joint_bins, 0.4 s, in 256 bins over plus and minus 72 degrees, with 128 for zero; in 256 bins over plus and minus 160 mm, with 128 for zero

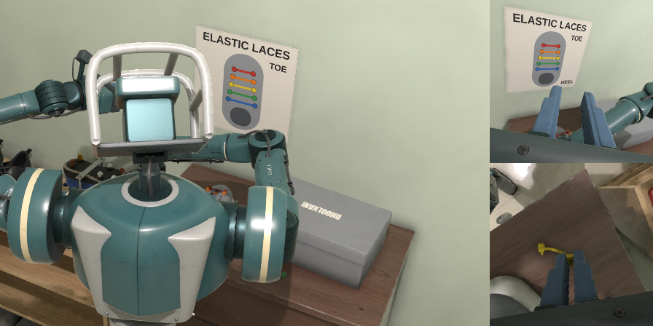R joints 90 1 -103 80 -88 77 -62, 438 69 51, 0 0 -100, 63 78 0, 8. L joints 120 70 -94 134 -105 24 39, 432 100 418, 64 -75 -15, -76 -65 0, 24. Torso joints 405. Base. Camera -921 -173 1113, 84 1 -54, 5 -100 7

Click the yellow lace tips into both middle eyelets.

134 137 131 145 130 131 136 14 129 134 128 129 139 127 116 55 128 128 128 128
